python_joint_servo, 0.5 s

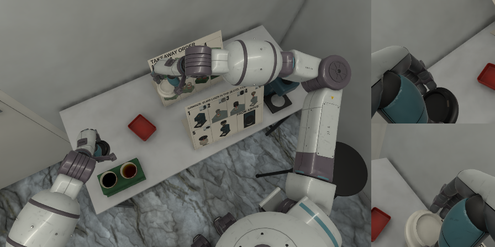R joints 139 53 -91 110 82 -73 45, 731 -170 1212, -1 1 -100, 96 26 -1, 63, tips 21 17 153, 30 100 155, 5 101 155. L joints 144 56 -109 116 76 -61 51, 716 192 1109, 0 0 -100, -97 25 1, 63, tips 21 -17 153, 30 -99 154, 6 -102 155. Torso joints 431. Base. Camera 326 70 2030, 27 -22 -94, -61 -79 1
right.servo_j([2.421, 0.924, -1.587, 1.915, 1.439, -1.277, 0.778])
right.gripper.move(0.063)
right.move_thumb(0.021, 0.017, 0.153)
right.move_index(0.030, 0.100, 0.155)
right.move_middle(0.005, 0.101, 0.155)
left.servo_j([2.513, 0.986, -1.906, 2.031, 1.332, -1.061, 0.882])
left.gripper.move(0.063)
left.move_thumb(0.021, -0.017, 0.153)
left.move_index(0.030, -0.099, 0.154)
left.move_middle(0.006, -0.102, 0.155)
torso.move(0.431)
base.move(0.000, 0.000, 0.000)

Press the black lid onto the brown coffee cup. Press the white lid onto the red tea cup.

right.servo_j([2.393, 0.850, -1.650, 2.122, 1.260, -1.370, 1.229])
right.gripper.move(0.048)
right.move_thumb(0.022, 0.027, 0.152)
right.move_index(0.030, 0.096, 0.155)
right.move_middle(0.006, 0.094, 0.154)
left.servo_j([2.414, 1.125, -1.981, 2.134, 1.149, -0.979, 0.924])
left.gripper.move(0.048)
left.move_thumb(0.021, -0.027, 0.152)
left.move_index(0.030, -0.095, 0.154)
left.move_middle(0.006, -0.097, 0.154)
